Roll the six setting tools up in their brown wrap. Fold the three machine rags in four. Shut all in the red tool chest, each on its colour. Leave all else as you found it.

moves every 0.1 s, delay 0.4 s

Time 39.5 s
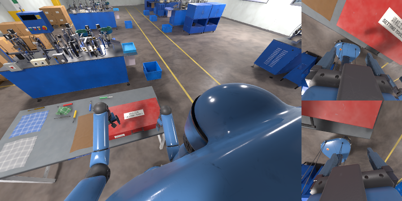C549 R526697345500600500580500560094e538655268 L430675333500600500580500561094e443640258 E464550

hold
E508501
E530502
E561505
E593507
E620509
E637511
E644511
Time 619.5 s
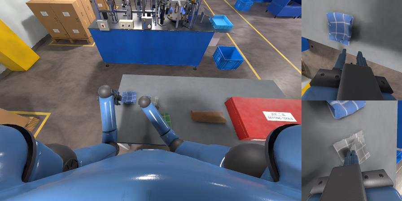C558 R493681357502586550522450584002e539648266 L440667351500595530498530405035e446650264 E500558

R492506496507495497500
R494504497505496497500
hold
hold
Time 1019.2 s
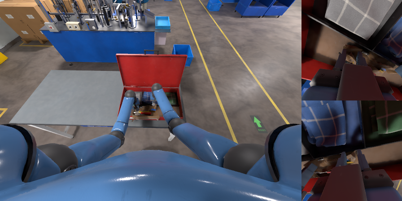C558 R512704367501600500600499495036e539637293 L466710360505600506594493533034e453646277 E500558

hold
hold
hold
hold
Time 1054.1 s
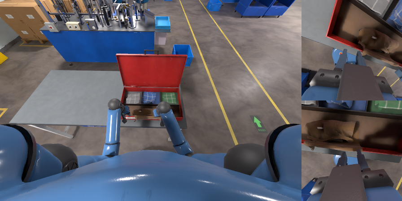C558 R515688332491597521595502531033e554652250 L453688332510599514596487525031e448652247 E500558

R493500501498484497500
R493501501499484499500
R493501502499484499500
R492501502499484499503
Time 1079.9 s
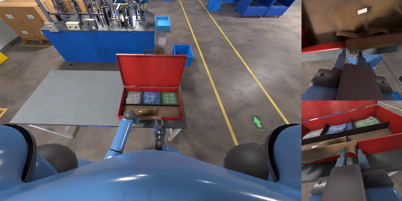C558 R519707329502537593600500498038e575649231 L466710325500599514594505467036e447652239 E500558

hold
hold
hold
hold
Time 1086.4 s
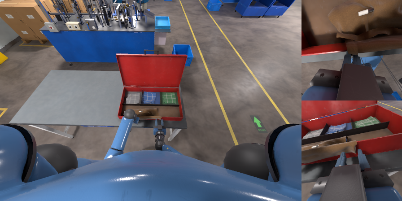C558 R519707329502537593600500498038e575649231 L466711326500599513595504468010e447652240 E500558

L500500500500500500497
hold
hold
hold
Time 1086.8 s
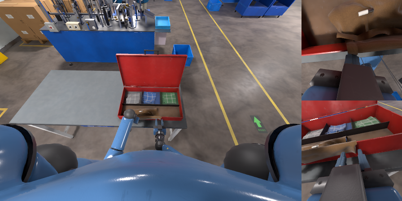C558 R519707329502537593600500498038e575649231 L466711326500599513595504468003e447652241 E500558

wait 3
R500500502
R500500503
R500499504
R500499504
R500500504
R500500504
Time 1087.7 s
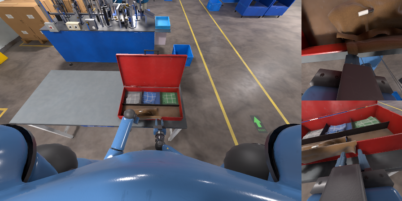C558 R519707329502537593600500498038e575649231 L466711326500599513595504468002e447652241 E500558

R501500504
L500500500
R500499502
hold
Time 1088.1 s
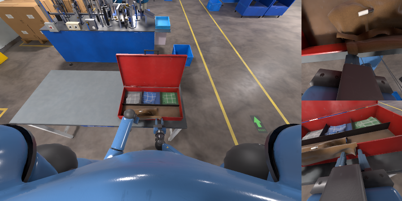C558 R519707331502537593600500498038e574649231 L466711326500599513595504468002e447652241 E500558

R500500503
hold
hold
R500500502500500500495
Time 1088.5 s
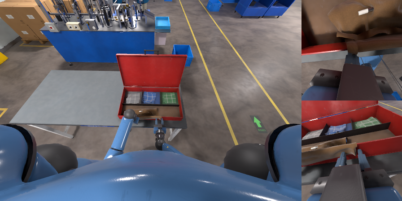C558 R519707332502537593600500498038e574649231 L467711327500599513595504468002e447652241 E500558

hold
R500500503
R500500503500501500505
hold
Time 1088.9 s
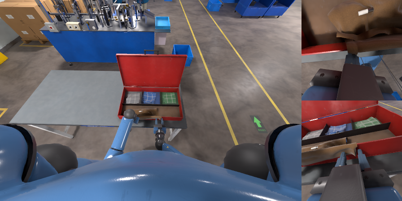C558 R519707332502537593600500498038e574649231 L466711327500599513595504468002e447652241 E500558

R500500502
hold
hold
R501500503
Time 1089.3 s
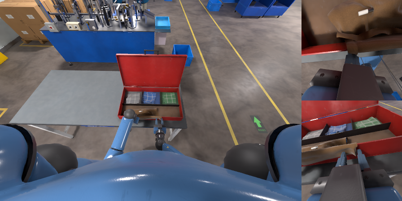C558 R519707331501537593600500498034e574649231 L466711327500599513595504468002e447652241 E500558

hold
R500500502500500500497
R500500502500500500496
R500500503500501500490
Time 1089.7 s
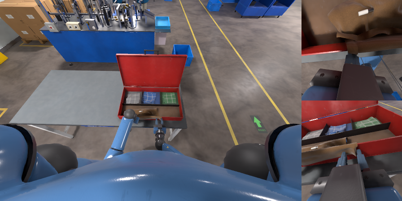C558 R519707331502537593600500498034e574649231 L466711326500599513595504468002e447652241 E500558

R500500503500501500503
R500500502
hold
hold
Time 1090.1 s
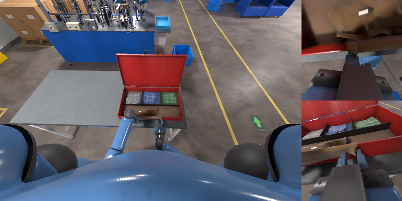C558 R519707331501537593600500499030e574649231 L466711326500599513595504468002e447652241 E500558

hold
R500500502500500500495
hold
hold
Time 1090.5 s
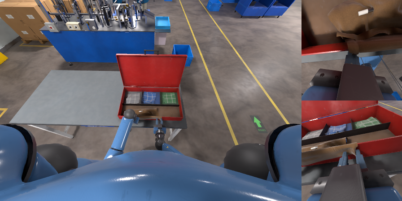C558 R519707331502537593600500498033e574649231 L466711326500599513595504468002e447652241 E500558

R500499503
hold
R500500502
R500500502500500500496
hold
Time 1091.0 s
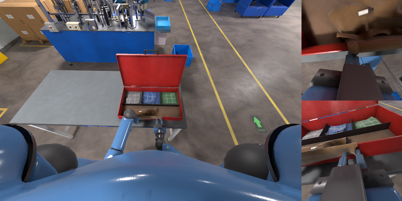C558 R519707331502537593600500498028e574649231 L466711326500599513595504468002e447652241 E500558

hold
R500500503500501500500
hold
R500500502
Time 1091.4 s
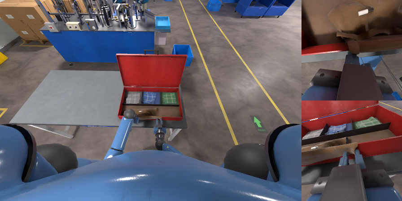C558 R519707331501537593600500499024e574649231 L466711326500599513595504468002e447652241 E500558

hold
hold
R500500503
hold
R500500502
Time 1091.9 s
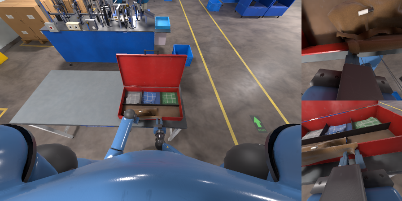C558 R519707332502537593600500498024e574649231 L466711327500599513595504468002e447652241 E500558

hold
hold
R501500503
hold
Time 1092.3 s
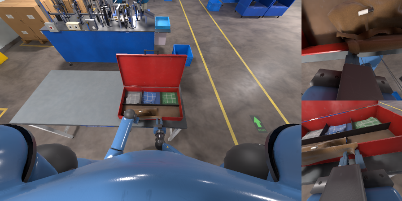C558 R519707332502537593600500498024e573649231 L466711327500599513595504468002e447652241 E500558

R500500502
hold
hold
hold
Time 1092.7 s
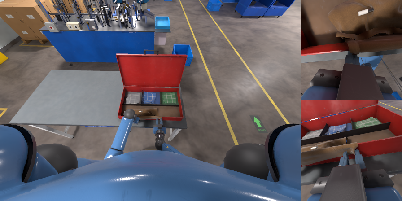C558 R519707331502537593600500498024e574649231 L466711326500599513595504468002e447652241 E500558

R500500503
hold
R500500502
hold
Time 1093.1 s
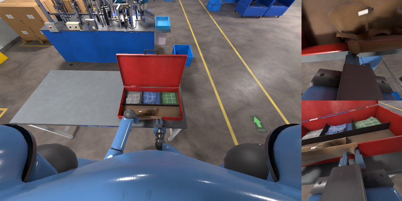C558 R519707331502537593600500498024e574649231 L466711326500599513595504468002e447652241 E500558

hold
R500500503
hold
R500500502
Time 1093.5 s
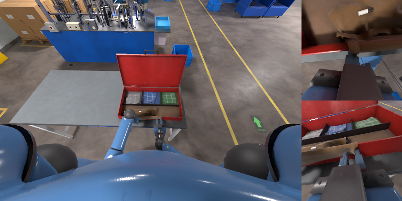C558 R519707331502537593600500498024e574649231 L466711326500599513595504468002e447652241 E500558

hold
hold
hold
R500500503
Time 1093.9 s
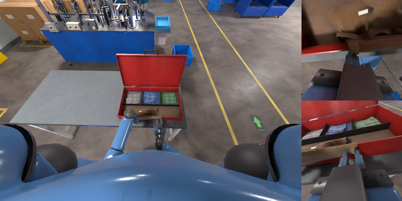C558 R519707332502537593600500498024e573649231 L466711327500599513595504468002e447652241 E500558

hold
R500500502
hold
hold
R500500503
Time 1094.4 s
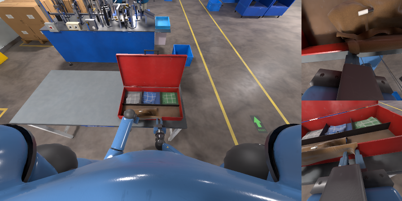C558 R519707331502537593600500498024e574649231 L466711326500599513595504468002e447652241 E500558

hold
R500500502
hold
hold
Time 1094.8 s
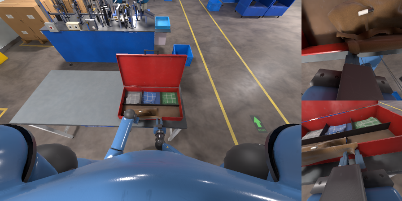C558 R519707331502537593600500498024e574649231 L466711326500599513595504468002e447652241 E500558

hold
R500500503
hold
R500500502
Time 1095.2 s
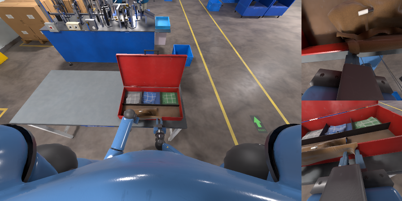C558 R519707331502537593600500498024e574649231 L466711326500599513595504468002e447652241 E500558

hold
hold
R500500503
hold
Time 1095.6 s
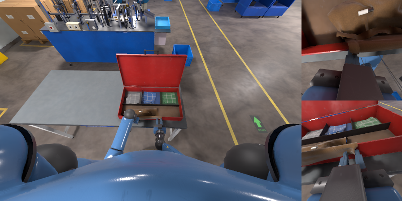C558 R519707332502537593600500498024e573649231 L466711327500599513595504468002e447652241 E500558

R500500502
hold
R500500502500500500495
hold
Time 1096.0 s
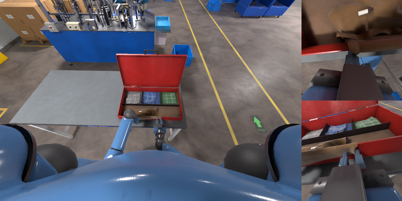C558 R519707331502537593600500498024e574649231 L466711327500599513595504468002e447652241 E500558

R500499503
hold
R501500502
hold
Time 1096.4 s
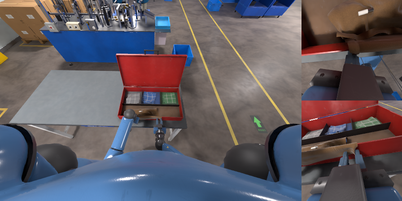C558 R519707331502537593600500498024e574649231 L466711326500599513595504468002e447652241 E500558

R500500502500501500495
R500500503
R500500503500500500496
R500500502
R501500502500501500497
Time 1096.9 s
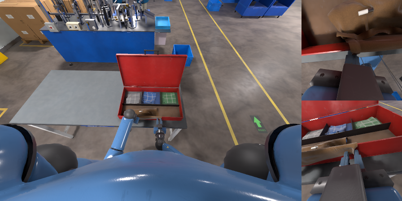C558 R519707331501537593600500499019e574649231 L467711326500599513595504468002e447652241 E500558

hold
R501500502500500500504
hold
hold
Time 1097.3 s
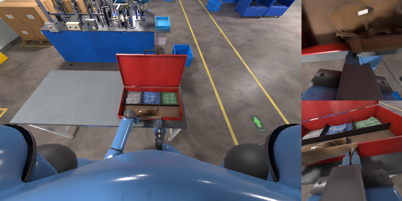C558 R519707332501537593600500499010e574649231 L467711327500599513595504468002e447652241 E500558

hold
R501500503
hold
R500500502500501500497
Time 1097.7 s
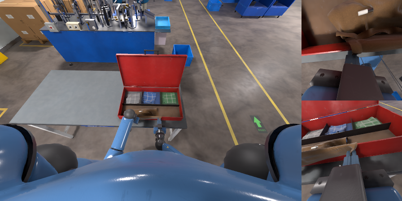C558 R519707331501537593600500499005e574649231 L467711326500599513595504468002e447652241 E500558

hold
hold
hold
R501500503
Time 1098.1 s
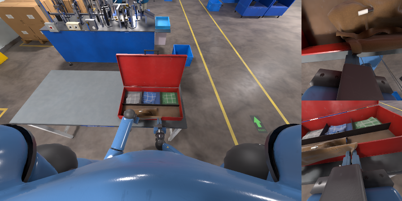C558 R519707332501537593600500499009e574649231 L467711327500599513595504468002e447652241 E500558

R501500502500500500504
R500500502500500500497
hold
hold
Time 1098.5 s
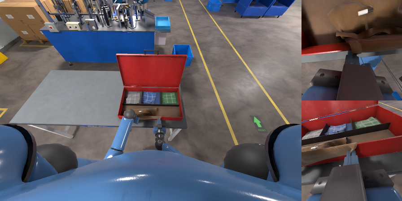C558 R519707331502537593600500498003e573649231 L467711326500599513595504468002e447652241 E500558

R501500503500501500497
hold
R500500502
hold
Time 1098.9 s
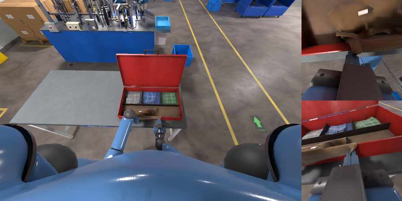C558 R519707331502537593600500498004e574649231 L466711326500599513595504468002e447652241 E500558

hold
hold
hold
hold
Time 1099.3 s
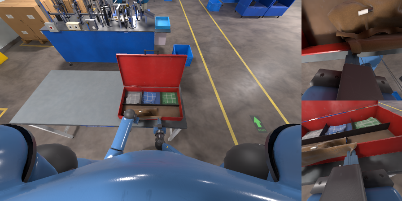C558 R519707331502537593600500498002e574649231 L467711326500599513595504468002e447652241 E500558

hold
R500497499498499500500 L499494498500501500500
R500494496495498499500 L499488497
R500491493492497498500 L500484496501502500500
R499489493491496498500 L500483496501503500500
R499488495490496497500 L499484497499504501500
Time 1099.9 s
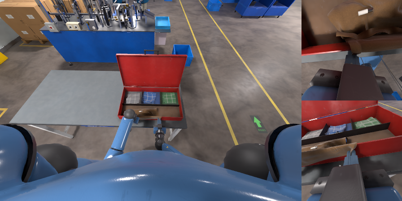C558 R519707331502538593600499498002e573649231 L466711326500599513595504468002e447652241 E500558

R499489497489497496500 L499486499498505501500
R499490499489497495500 L499488502499506501500
R499491501489497495500 L499489503499506501500
R499491501488497495500 L499489503498505501500
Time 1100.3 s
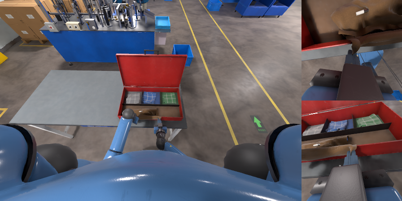C558 R519702329499549587600497503002e576648228 L466704324501599514593505464002e447652238 E500558

R499492500488496496500 L499490503498505500500
R498492500489496496500 L499491503499506500500
R498492501489495495500 L499491503499507501500
R498493503489494495500 L498492504498508501500
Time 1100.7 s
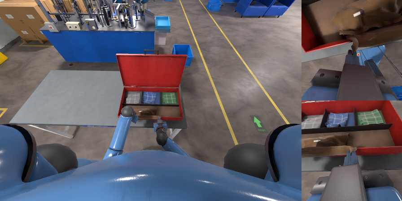C558 R519698328499563577599491509002e575648226 L466698325500599512590505456002e447652240 E500558

R498493505490493495500 L498492506498508501500
R498494505490493495500 L498493507499507501500
R497494505490494496500 L498494507499507501500
R498495506490494496500 L498494508498508500500
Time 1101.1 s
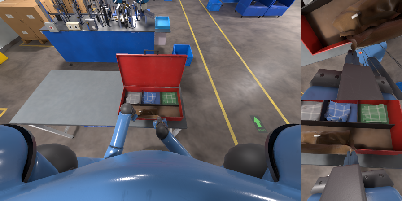C558 R518695328499576565597486518002e571649228 L465694327500600510585505447002e448652244 E500558

R498496506490494495500 L498494509498508500500
R498497506490493495500 L498495509499508501500
R498497506490493496500 L498496508499508501500
R498498507491492497500 L498496508499507500500
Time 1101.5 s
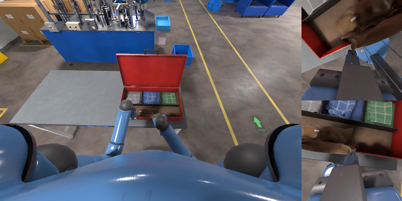C558 R517692330498585553594484530002e564651234 L464691329500600507578504438002e449652248 E500558

R498498507492491497500 L498496508498507500500
R498497507492490497500 L498498508498508500500
R498498508492491497500 L498498509499507500500
R497498509492491497500 L498498509499507500500
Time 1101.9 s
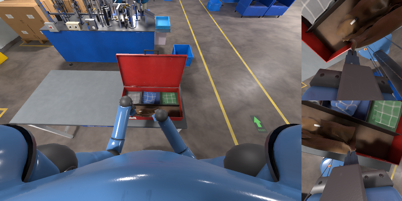C558 R516691333499592539589483543002e558652242 L464689333501600505570503429002e450652253 E500558

R497499508492491497500 L498498509499507500500
R498499508492491497500 L498498508499507501500
R499499508493492498500 L498498508499506501500
R499499506495494498500 L499499506499505500500
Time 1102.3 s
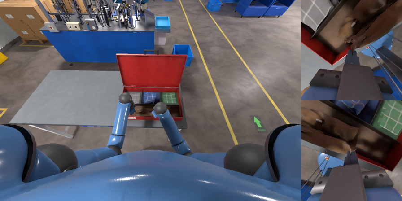C558 R515690337498596527581485557002e553652251 L463689337501600502562501421002e450651258 E500558

R499500504497496499500 L499499504499503500500
R499500502498498499500 L500499502500502500500
hold
L500500499
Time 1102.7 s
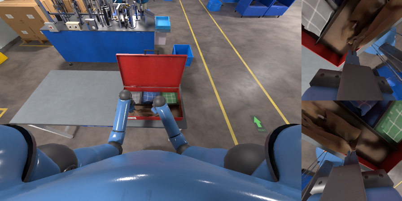C558 R514689340500599516572489569002e549651261 L462688341500600500554500416002e451650263 E500558

hold
R500499499500499500500
R500499500500497500500 L500500501500502500500
R500500501499494500500 L500500501500505500500
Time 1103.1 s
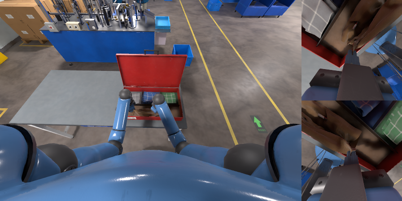C558 R514689341501599513570490571002e547650264 L462688342500600500551500414002e451650265 E500558

R501500502498491500500 L500499502500507500500
R501499503498489499500 L499499503500508500500
R500499503499489499500 L499500503500509500500
R500499502499489499500 L499500502500509500500
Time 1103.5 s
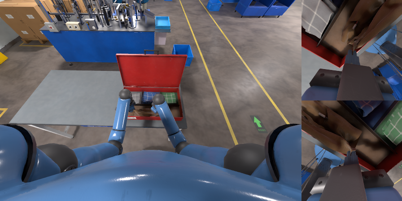C558 R514689341500599513568490573002e547650264 L462688342500600500549500413002e451650265 E500558

R500499502498488499500 L500499502500509500500
R500499502498488500500 L500499502500509500500
R501500502498489500500 L499499503500509500500
R501500502498489499500 L499499503500509500500
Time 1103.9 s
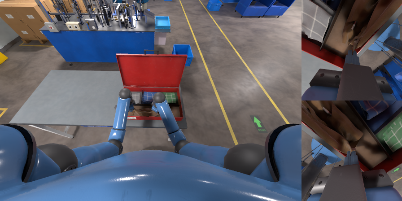C558 R514689342499599511555492583002e547649265 L461688343500600500538500407002e451649266 E500558

R500499502498488499500 L499499503500509500500
R500499502498488499500 L499499503500509500500
R501499503498489499500 L499499502500509500500
R501499502498489499500 L499499502500509500500
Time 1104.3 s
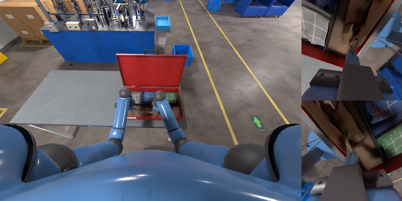C558 R514689344498600507539494592002e546649268 L461688344500600500525499403002e451649267 E500558

R501499502499488500500 L499499503500508500500
R501499502499488500500 L499499503500508500500
R501499502498490499500 L499499503500508500500
R501499502498491499500 L500499502501508500500
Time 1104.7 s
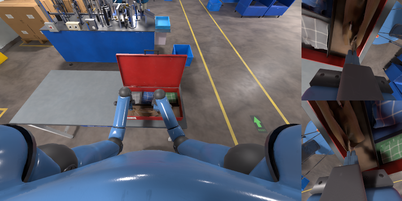C558 R515689345499600504522496597002e545648270 L461688345500600499511499401002e451649268 E500558

R500499502499493499500 L500499502501506500500
R500499501500495500500 L500500501500504500500
R500499500500497500500
R500500500
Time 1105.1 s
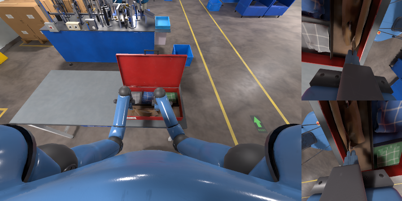C558 R515689346499600501505499600002e545647273 L460687346500600499499499400002e451648270 E500558

hold
hold
hold
hold
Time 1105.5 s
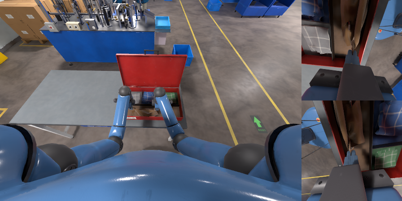C558 R515688346500600501499499600002e544647274 L460687347500600500493500400002e451648270 E500558

hold
R500500500
R499501502500499500500 L499501502500501500500
R499502504500498500500 L499502505500502500500
